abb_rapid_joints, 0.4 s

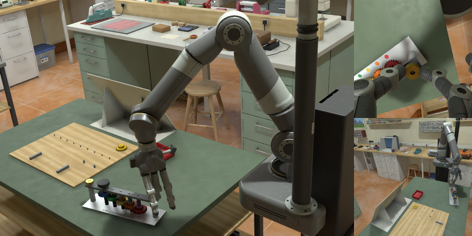R joints -25 20 12 118 -19 48 -128, 436 268 113, 0 0 -100, -92 40 0, 21, tips 0 -24 176, 30 96 176, 0 20 178, -30 97 176. Torso joints 782. Base. Camera -591 1182 1042, 63 -65 -43, -74 -66 -8
MoveAbsJ [-24.9,20.4,12.0,118.4,-18.7,48.3,-128.4], vmax, fine, tool0;
g_MoveTo 20.8;
Set_thumb [0.0,-23.9,175.8];
Set_index [30.3,95.6,176.1];
Set_middle [0.0,20.3,177.9];
Set_ring [-30.3,97.2,175.7];
Set_torso [781.7];
Set_base [0.0,0.0,0.0];

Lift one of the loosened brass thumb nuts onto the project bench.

MoveAbsJ [-17.4,21.1,20.7,118.2,-23.9,49.5,-164.1], vmax, fine, tool0;
g_MoveTo 6.2;
Set_thumb [0.0,-9.4,170.8];
Set_index [30.3,95.2,176.3];
Set_middle [0.0,-1.3,169.7];
Set_ring [-30.3,96.9,175.9];
